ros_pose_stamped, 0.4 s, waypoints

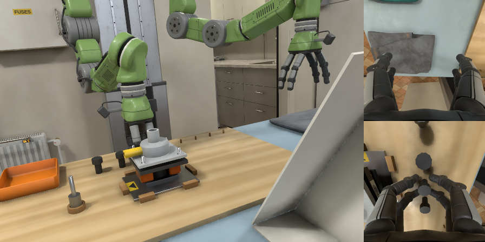R 443 -136 36, 0 0 -100, -100 0 0, 18, tips 19 -17 147, 18 17 146, -18 17 146, -18 -17 146. L 478 386 153, 0 0 -100, 0 -100 0, 126, tips 18 74 147, 18 -74 147, -18 -74 147, -18 74 147. Base. Camera 1091 -290 280, -89 38 -25, 41 91 -9
right_pose: {position: {x: 0.4434, y: -0.1364, z: 0.0356}, orientation: {x: 0.708, y: -0.707, z: 0.000, w: 0.001}}
right_gripper: {position: 0.0182}
right_thumb: {thumb_x: 0.0186, thumb_y: -0.0172, thumb_z: 0.1468}
right_index: {index_x: 0.0184, index_y: 0.0171, index_z: 0.1462}
right_middle: {middle_x: -0.0184, middle_y: 0.0166, middle_z: 0.1464}
right_ring: {ring_x: -0.0184, ring_y: -0.0171, ring_z: 0.1463}
left_pose: {position: {x: 0.4783, y: 0.3862, z: 0.1530}, orientation: {x: 1.000, y: 0.000, z: -0.001, w: 0.000}}
left_gripper: {position: 0.1261}
left_thumb: {thumb_x: 0.0184, thumb_y: 0.0740, thumb_z: 0.1466}
left_index: {index_x: 0.0184, index_y: -0.0741, index_z: 0.1465}
left_middle: {middle_x: -0.0184, middle_y: -0.0741, middle_z: 0.1465}
left_ring: {ring_x: -0.0184, ring_y: 0.0741, ring_z: 0.1465}
base: {forward: 0.0000, left: 0.0000, turn_left: 0.000}

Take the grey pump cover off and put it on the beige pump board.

right_pose: {position: {x: 0.4467, y: -0.1360, z: 0.0721}, orientation: {x: 0.708, y: -0.707, z: 0.000, w: 0.001}}
right_gripper: {position: 0.0180}
right_thumb: {thumb_x: 0.0187, thumb_y: -0.0167, thumb_z: 0.1463}
right_index: {index_x: 0.0184, index_y: 0.0172, index_z: 0.1461}
right_middle: {middle_x: -0.0184, middle_y: 0.0162, middle_z: 0.1464}
right_ring: {ring_x: -0.0184, ring_y: -0.0165, ring_z: 0.1465}
left_pose: {position: {x: 0.4784, y: 0.3862, z: 0.1530}, orientation: {x: 1.000, y: 0.000, z: -0.001, w: 0.000}}
